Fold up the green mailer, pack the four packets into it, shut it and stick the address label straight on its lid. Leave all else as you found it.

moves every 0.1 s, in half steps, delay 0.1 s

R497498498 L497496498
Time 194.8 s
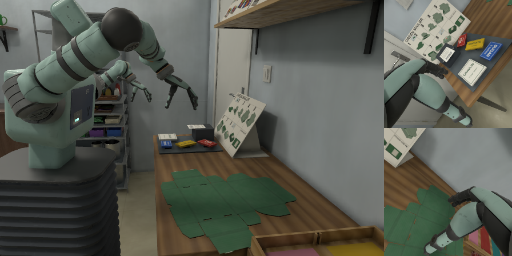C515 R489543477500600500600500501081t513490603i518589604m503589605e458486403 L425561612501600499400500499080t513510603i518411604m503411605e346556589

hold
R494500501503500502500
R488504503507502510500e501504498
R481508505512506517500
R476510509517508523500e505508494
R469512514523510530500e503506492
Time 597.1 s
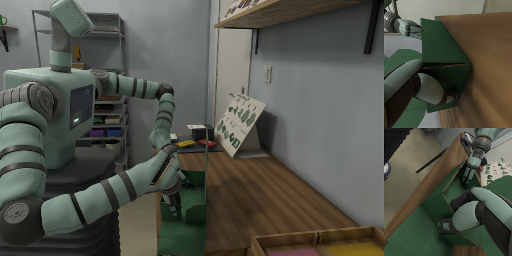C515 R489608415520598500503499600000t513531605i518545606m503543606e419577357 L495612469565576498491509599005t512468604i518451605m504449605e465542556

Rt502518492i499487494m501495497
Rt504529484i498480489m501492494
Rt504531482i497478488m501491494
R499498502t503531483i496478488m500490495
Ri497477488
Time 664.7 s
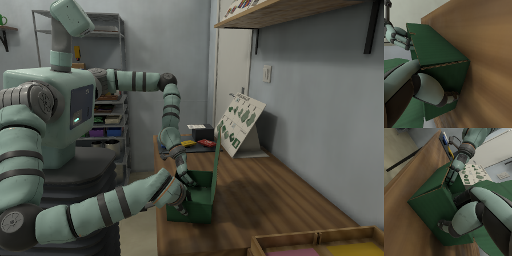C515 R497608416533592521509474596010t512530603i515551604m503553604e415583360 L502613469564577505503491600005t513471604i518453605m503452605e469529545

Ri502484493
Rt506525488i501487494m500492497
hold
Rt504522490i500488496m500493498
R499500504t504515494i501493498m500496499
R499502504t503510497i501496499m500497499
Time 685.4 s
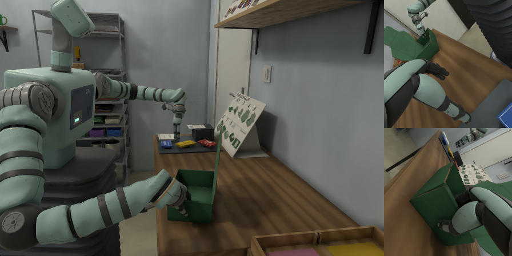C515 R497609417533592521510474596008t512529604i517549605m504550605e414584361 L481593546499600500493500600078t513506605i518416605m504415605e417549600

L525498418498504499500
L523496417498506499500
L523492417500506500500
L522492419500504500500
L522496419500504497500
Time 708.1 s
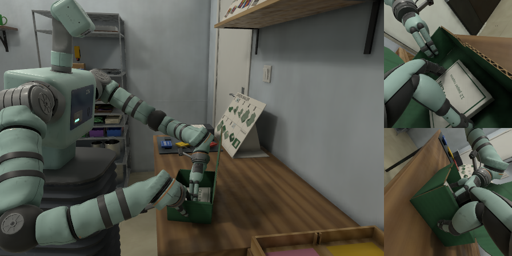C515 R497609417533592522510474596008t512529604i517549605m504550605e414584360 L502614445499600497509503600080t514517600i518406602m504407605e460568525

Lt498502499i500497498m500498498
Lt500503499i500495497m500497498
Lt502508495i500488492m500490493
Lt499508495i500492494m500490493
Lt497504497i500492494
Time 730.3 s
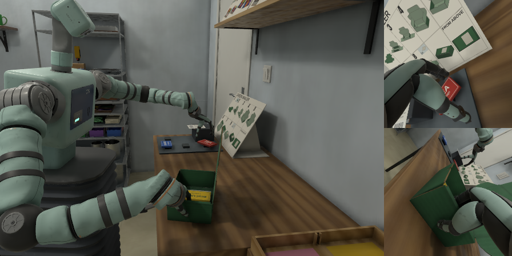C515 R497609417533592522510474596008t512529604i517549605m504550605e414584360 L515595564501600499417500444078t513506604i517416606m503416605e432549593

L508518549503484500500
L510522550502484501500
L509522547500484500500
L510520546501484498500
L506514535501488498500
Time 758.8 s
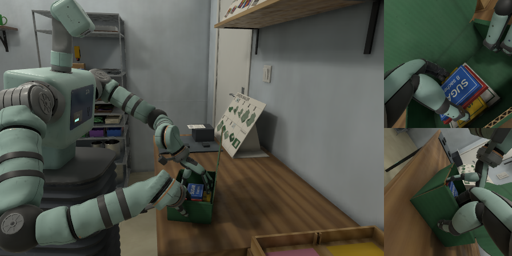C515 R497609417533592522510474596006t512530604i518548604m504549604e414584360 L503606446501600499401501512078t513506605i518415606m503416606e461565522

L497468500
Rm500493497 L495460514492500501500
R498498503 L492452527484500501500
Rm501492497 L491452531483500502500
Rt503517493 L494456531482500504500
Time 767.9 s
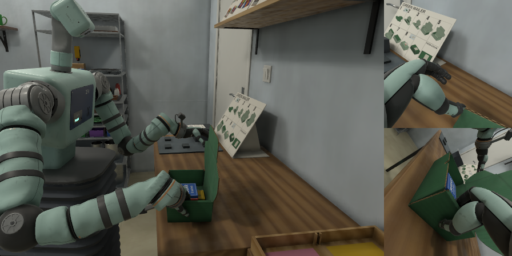C515 R497610417533592521509474596004t510531604i514546603m504549604e414584361 L518581493579546459454500411053t513493605i518427605m503427605e425600531

L498498493500502500500
L495498494500502500500
L492498497500504500500t499503499
L491498498t499505499
L490498500
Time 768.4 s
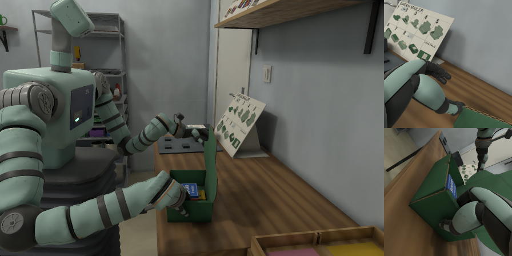C515 R497610416533592521509474596005t510531604i514546603m504549604e414584361 L516581491577546457452500413051t513491604i518427605m503427605e424601531

L490496497500502500500t499506500
Rm500488494 L488496496501504498500t499506500
L488498496501506498500
L488498496500506500500t499506499
Rm501489494 L489498494500506500500t499506499
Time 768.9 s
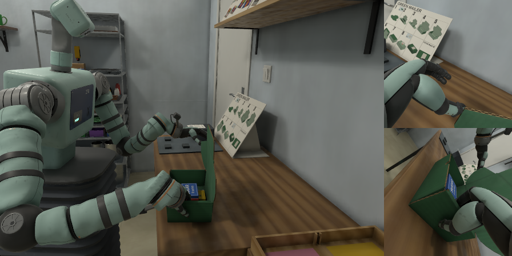C515 R497610416533592521509474596005t510530604i514546603m503549604e414584361 L513581490576546454448500415053t513493604i518427605m503427605e422601532

L492498494500508500500t499506499
L493498492500508500500
L494498495500508500500
L492498494500510500500
L495498494500510500500
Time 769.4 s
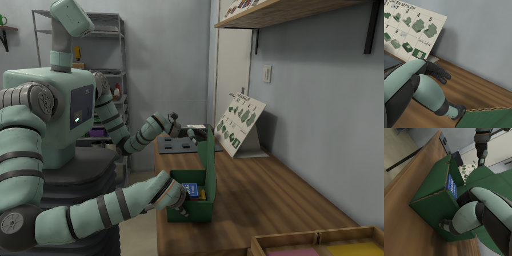C515 R497610416533592521509474596005t510531604i514546603m504549604e414584361 L512581488571546447441500420056t512496604i518427605m503427605e422602535

L495498496t500503500
L497496500
Lt500502500
hold
Lt500501500e506496509
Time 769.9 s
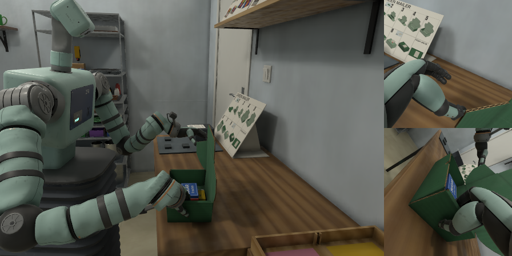C515 R497610416533592521509474596005t510531604i514546603m504549604e414584361 L512581488570546446439500420056t512496604i518427605m503427605e422602535

L500498497500510500500e515490529
L502498494500518500500t501500501
L504498495500522500500
L502496494500522500500e516486542
L502498494500522500500t501501500
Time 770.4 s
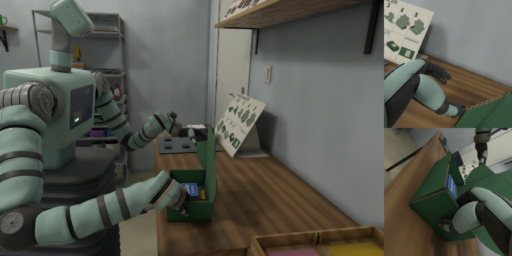C515 R497610416533592521509474596005t510531604i514546603m504549604e414584361 L512581486561546436428500431055t512495605i518427605m503427605e425599545

L502498494500522500500
L502498491500524500500t501501499
L500498490500524500500
L499498492500524500500
L496498492500524500500
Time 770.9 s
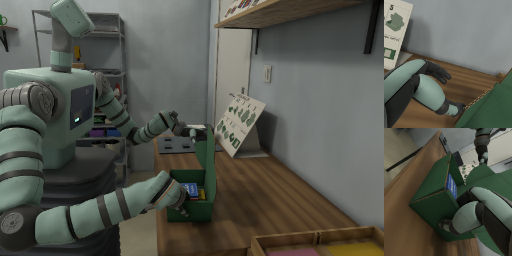C515 R497610416533592521509474596005t510531604i514546603m504549604e414584361 L512581483544547423413500450052t513492604i518427605m503427605e429594554

L497498490498524499500t500504500e518472539
L497498488500524500500
L498498486500524500500t500504500
L501498486500522500500t500504500
L499498484500522500500t500504500
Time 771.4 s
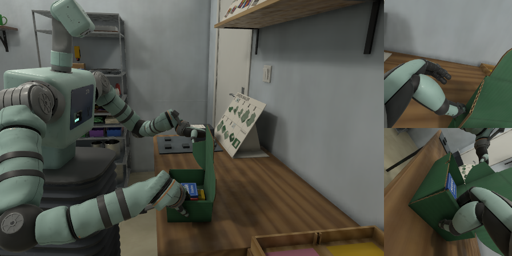C515 R497610417533592521509474596005t510530604i514546603m504549604e414584361 L512581479528546416405500469054t513494604i518427605m503427605e434587563

L500498487500522500500t500504500
L498498489500522500500
L498498489500520500500
L498498486500522500500
L499498484500522500500
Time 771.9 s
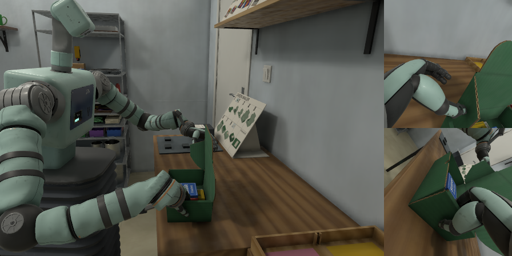C515 R497610417533592521509474596005t510531604i514546603m504549604e414584361 L512582475508547412400500491055t513495604i518427605m503427605e439578568

L499498482500522500500
L498500483500522500500
L499500492
L500498497500504500500t500501500
Lt501500500
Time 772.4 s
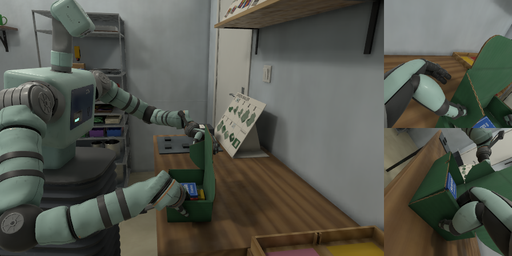C515 R497610417533592521509474596005t510531604i514546603m504549604e414584361 L512582472497546411400500504057t512497604i518427605m503427605e444571570

Lt500499500
L496498502t501498500i500503500m500503500
L494496511500496500500t500495500i500505500m500505500
Rt512527487i502486494m500489495 L491494518498494499500t501495500
L490494523498494499500t500495500
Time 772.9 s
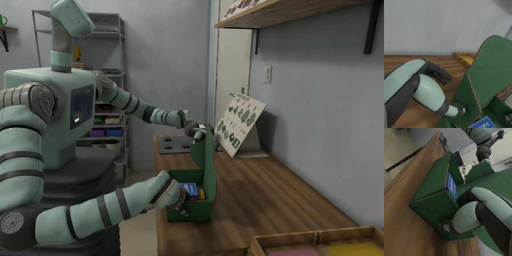C515 R497610417533592521509474596005t510531604i514546603m504549604e414584361 L511581475499546411400500502048t512492604i518431605m503431605e443572571

L492494524497494500500t501493500i500505500m500503500
L492492524498494499500t501486499i500510499m500505499
Ri503485493 L492492524498494499500t501500500i500499500m500500499
L494486521497494500500t500504500i500497500m500498500
L501482518494494501500t500509500
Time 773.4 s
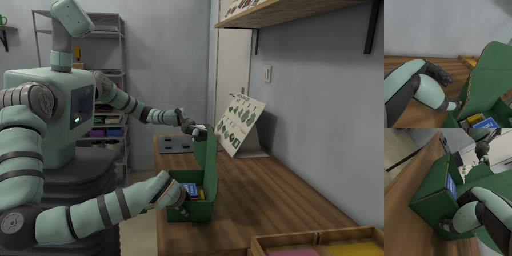C515 R497610417533592521509474596005t511531604i514546604m504549604e414584361 L509580481504544410400500496038t513485604i518434605m503434605e438573575

L504478518493496500500t500505500i500498500
L505474516493496500500t500502500
L505466504490498500500
L503458490488500499500
L502456484488500499500
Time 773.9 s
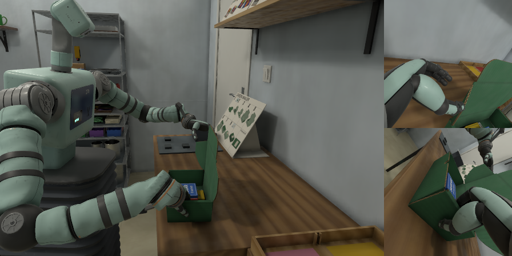C515 R497610417533592521509474596005t511531604i514546604m504549604e414584361 L511572483506537407400500493044t512490604i518433605m503432605e438572576

L502456481488500499500e516496489
L500462477490500500500
L499470472490500500500
L500472470491500498500
L503476472491500498500
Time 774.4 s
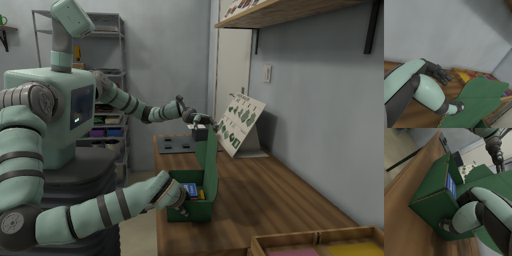C515 R497610417533592521509474596005t511531604i514546604m504549604e414584360 L512562475507527404400500493044t512490604i518433605m503432605e442573571

L501484483
L499492494
hold
hold
L502498494497500498500t500497500i500503500m500503500
L503498487496500495500t500494500i500505500m500505500
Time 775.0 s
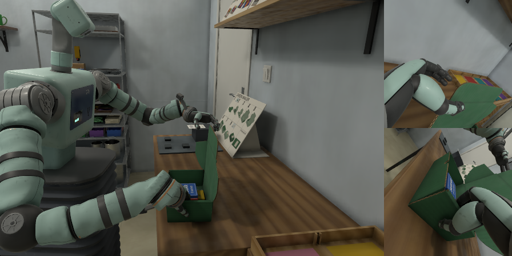C515 R497610417533592521509474596005t511531604i514546604m504549604e414584360 L512560473507525403400500493044t512490604i518433605m503432605e443574568

L505498484496502492500i500505500m500505500
L506498482496502492500t500495500i500505500m500505500
L503496482498500493500t500496500i500505500m500505500
L502494481498500493500t500496500
L503496482498502493500t500498500m500501500
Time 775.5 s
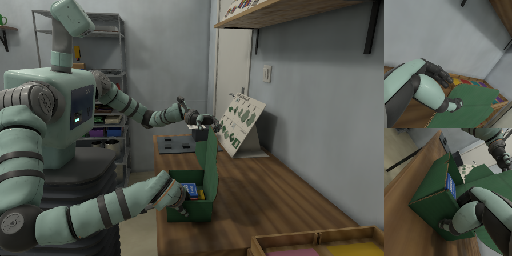C515 R497610417533592521509474596005t511531604i514546604m504549604e414584360 L514560468507522403400507494030t513483604i518440605m503440605e444577563

L504498485498502493500t501489498i500507498m500504499
L500498493t500499500i500501500m500501500
Lt500493499i500505499m500503499
Lt499504501i500496501m500499500
hold
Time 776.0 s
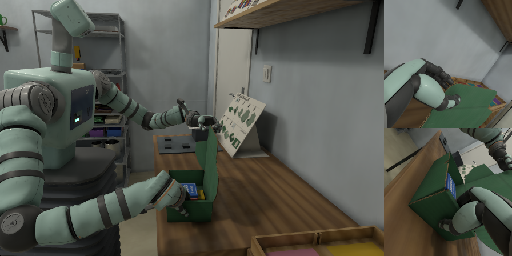C515 R497610417533592521509474596005t511531604i514546604m504549604e414584360 L515560466507520402401510495019t513476604i518445605m503443605e445578561

Lt500500501i500500501m500502501
Lt500496500i500504500m500504500
Lt500495500i500505500m500504500
Lt500495500i500506500m500505500
Lt500496500i500505500m500504500
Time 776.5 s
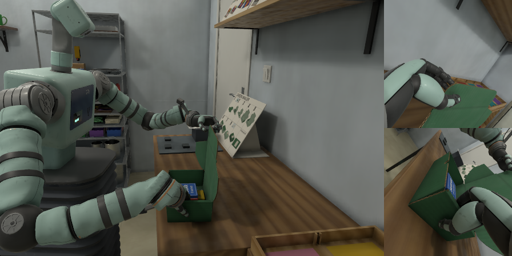C515 R497610417533592521509474596005t511531604i514546604m504549604e414584360 L515560466507520402401510495015t513474604i518447605m503447605e445578561

Lt500496500i500505500m500505500
Lt500496500i500506500m500505500
Lt500496500i500505500m500505500
Lt500496500i500506500m500505500
Lt500495500i500505500m500505500
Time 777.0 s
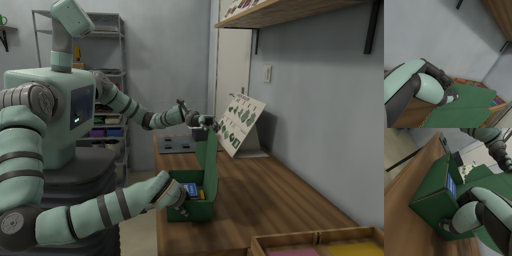C515 R497610417533592521509474596005t511531604i514546604m504549604e414584360 L515560466507520402401510495003t513469605i518454606m503453605e445578561

Lt500495498i499505498m500501499
Lt502483493i499512494m500504497
L498498499t504472485i498519489m501507495
Lt504470483i498521488m501508495
Li497522488m500508496
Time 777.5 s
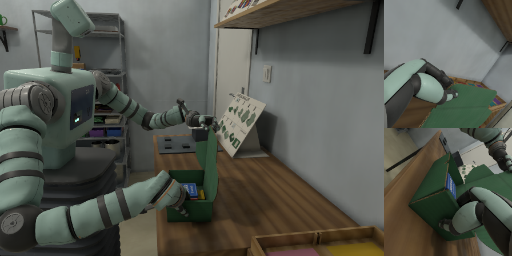C515 R497610417533592521509474596005t511531604i514546604m504549604e414584360 L515560465507520402401510495000t514466604i518456605m504457604e445578561

L499496502500500497500
L498496503500502490500m500508496
L496496502502504481500
L496496502501506476500
L496496502501506476500
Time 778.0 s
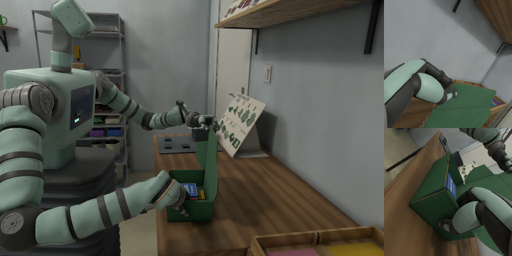C515 R497610417533592521509474596005t511531604i514546604m504549604e414584360 L515560465507520402402520497000t514466604i518455605m504457604e444578562

L495496504501506476500
L495496504501506476500
L495496504501504478500
L495498504500504480500t501471484i498523487m500505497
L494498501500504480500
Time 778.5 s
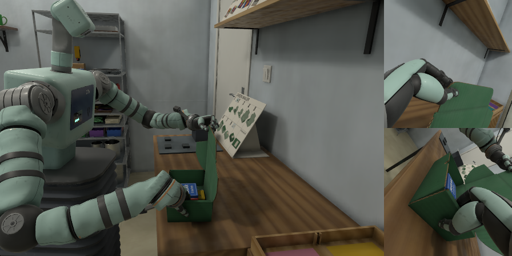C515 R497610417533592522509474596005t511531604i514546604m504549605e414584360 L514560465507520402409542502000t515466604i518455606m504459603e445576564

L494496501502504481500
L493496502503506480500
L492496501501506478500
L490496503500504480500
L490498503502504481500t499471484i498524487m499503499
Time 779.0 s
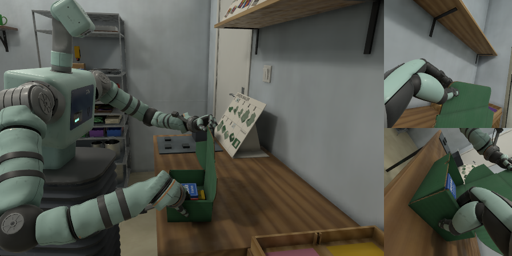C515 R497610417533592521509474596005t511531604i514546604m504549605e414584360 L513560465507520402418557506000t516466604i517455606m505460602e446574566

L490498503502504481500
L492498501502504481500
L492498501500506480500
L490498503501506478500t497472484i498525486m500500499
L489500502503504480500
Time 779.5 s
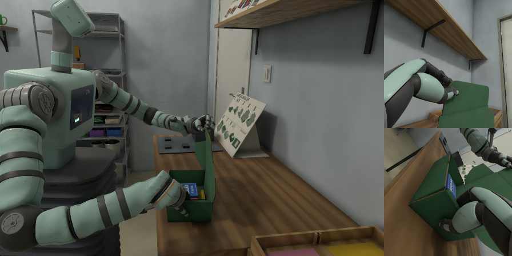C515 R497610417533592521509474596005t511531604i514546604m504549605e414584360 L511561465507520402431572510000t518465604i517454606m504462602e446572566

L489502502501504478500
L489504502501506478500t495473484m501503498
L490506500501506478500
L490506500503506480500
L489506502502504481500t493474485
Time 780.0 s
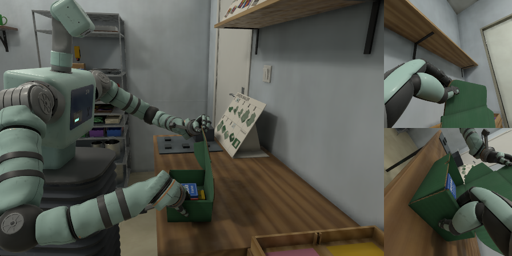C515 R497610417533592521509474596005t511531604i514546604m504549605e414584361 L508561465506519402445583513000t519464603i517453606m505462601e447571566

L493506502501502488500
Lt491475486
hold
hold
L500506500502502494500t490476486
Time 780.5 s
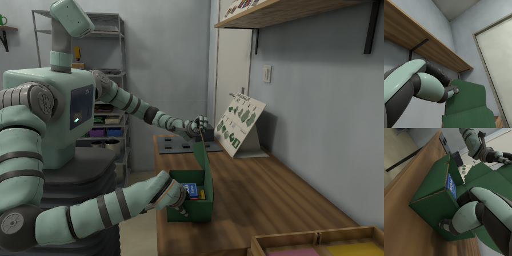C515 R497610417533592521509474596005t511531604i514546604m504549605e414584361 L507562465506519402451586514000t519463603i517452606m505462601e447572566

L497508500503504487500
L497510500502504484500t489476485i498526486m499503498
L497510500502504484500
L497510500504504485500t487477486
L497510500503504487500
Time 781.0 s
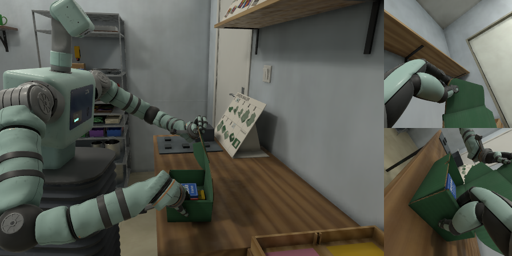C515 R497610417533592521509474596005t511531604i514546604m504549605e414584361 L506562465506519402464592516000t519462602i517450607m503463601e448571565

L499510502502502491500
L500508500t486479487m501503499
Rt510526487m500488494
hold
Li497530484
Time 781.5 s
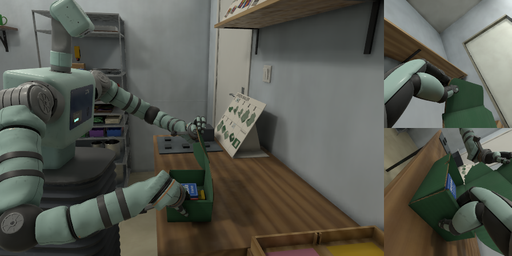C515 R497610417533592521509474596005t511531604i514546604m504549605e414584361 L506563465506519402468593516000t519462603i518451607m504461602e448571564

L500510500504502498500
L498512499504502495500i497529485
L498514499502502494500i497528486
L497516500502502494500t498475485i498527486m500503498
L497518500504500495500
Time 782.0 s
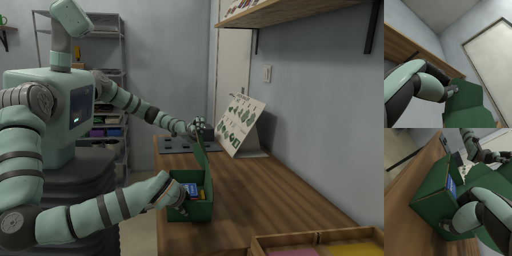C515 R496610417533592521509474596005t511531604i514546604m504549605e415584361 L505563465505519402472595516000t520461602i518450607m505460602e449571564

L498518499504500495500
Lt494480488i498528486m499505497
hold
Lt492483489i498530485m500505497
Li498529486m500503499
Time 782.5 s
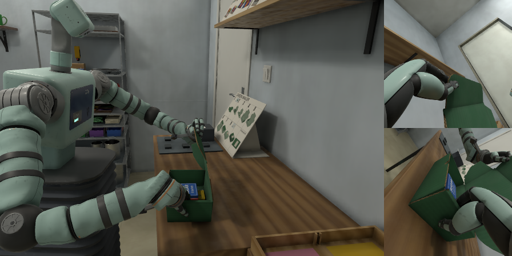C515 R497610417533592521509474596005t511531604i514546604m504549605e414584361 L504564465506519402475595517000t524456600i518450607m504462601e449572564

Lt497488493i499522491m500502499
L502504501t497496498i500508498m499501499
L502502501t500501500i501500500m500499500
L500500503t499502501i501499500m500498500
L499496502501500498500t499503500i500499499m500497500
